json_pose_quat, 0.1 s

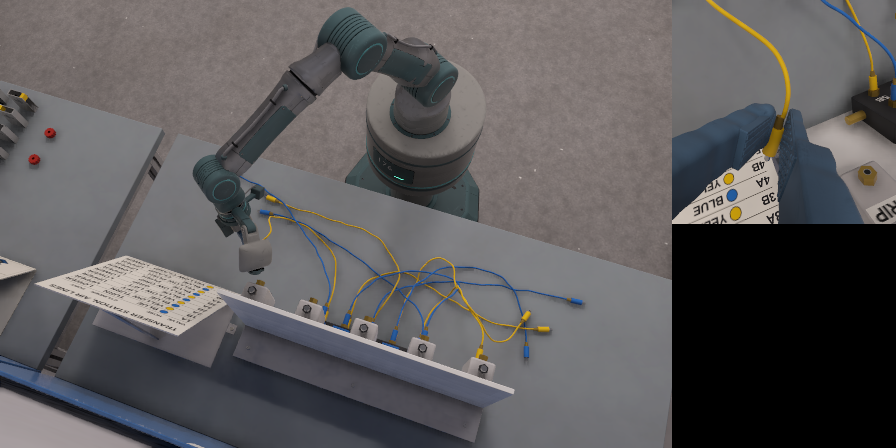R 651 -63 166, 10 26 -96, 28 92 28, 10. Base. Camera 866 412 1437, -27 -26 -93, -60 80 -5
{"arm": {"position": [0.651, -0.063, 0.166], "rotation": [0.032, 0.146, 0.979, 0.136], "gripper": 0.010}, "base": [0.000, 0.000, 0.000]}

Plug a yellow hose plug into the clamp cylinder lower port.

{"arm": {"position": [0.637, -0.007, 0.183], "rotation": [0.017, 0.060, 0.989, 0.135], "gripper": 0.005}}
